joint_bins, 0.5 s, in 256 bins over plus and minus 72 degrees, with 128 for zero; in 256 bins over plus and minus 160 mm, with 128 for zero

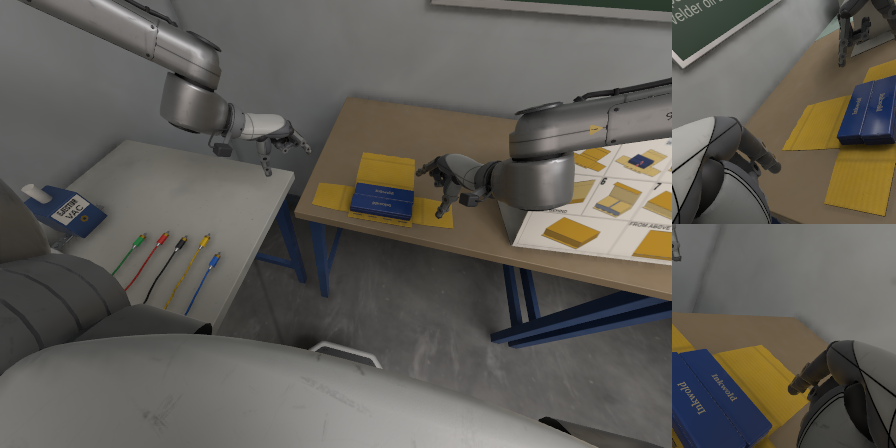R joints 107 63 -114 127 -148 34 -80, 550 -109 82, 13 21 -97, 88 44 21, 69, tips 9 -7 133, 16 111 135, 7 47 80, -11 43 72. L joints 127 74 -144 120 -147 0 -102, 546 240 112, 15 -15 -98, -70 68 -21, 68, tips 9 7 134, 16 -108 135, 6 -47 80, -11 -43 72. Torso joints 674. Base. Camera 125 17 510, 55 13 -83, 23 -97 0

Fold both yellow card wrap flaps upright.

131 132 120 121 135 111 105 101 130 142 124 128 114 125 128 128 128 128 128 128 121 122 137 127 128 133 126 102 130 115 125 128 142 123 128 128 128 128 128 128 128 128 128 128
